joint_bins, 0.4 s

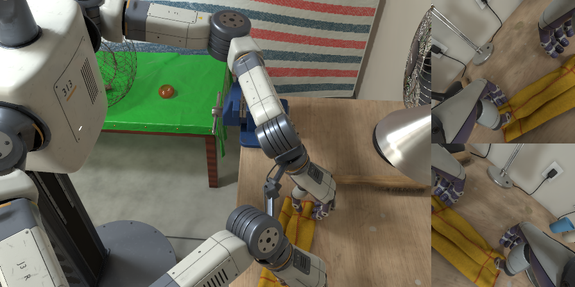R joints 64 52 -70 103 -131 73 -125, 591 -249 454, -8 1 -100, 99 -7 -8, 31, tips 15 24 124, 21 70 125, 4 70 125, -12 71 121, -28 72 109. L joints 79 8 -90 77 52 -70 63, 616 -74 447, -8 3 -100, -97 22 9, 21, tips 15 -29 124, 21 -65 125, 4 -65 125, -12 -64 122, -28 -66 109. Torso joints 706. Base. Camera 508 -594 1252, -12 65 -75, 99 13 -4

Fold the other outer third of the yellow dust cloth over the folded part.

128 128 128 128 128 128 128 82 128 128 128 128 128 128 128 128 128 128 128 128 128 128 128 125 127 126 126 125 131 129 24 128 124 128 128 132 128 128 132 128 128 133 128 128 133 128 128 128 128 128
